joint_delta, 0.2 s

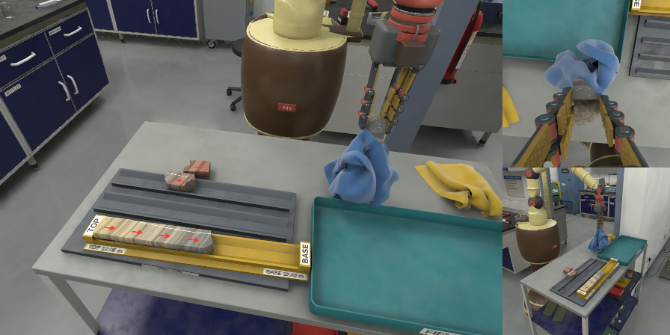R joints -19 1 48 79 0 50 12, 556 181 250, 0 0 -100, 12 -99 0, 32. Torso joints 271. Base. Camera 1110 5 583, -74 -9 -67, -15 99 3

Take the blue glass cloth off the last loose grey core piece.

R469454514550503486530491 B500500500
